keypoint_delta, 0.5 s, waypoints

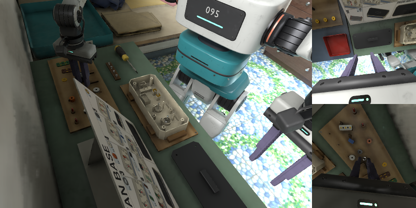R -232 551 589, 0 100 0, -97 0 25, 22. L 273 394 194, 0 100 0, -48 0 88, 50. Base. Camera 583, 7 74 67, 100 -9 0

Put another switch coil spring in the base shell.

R499519501 L500500500
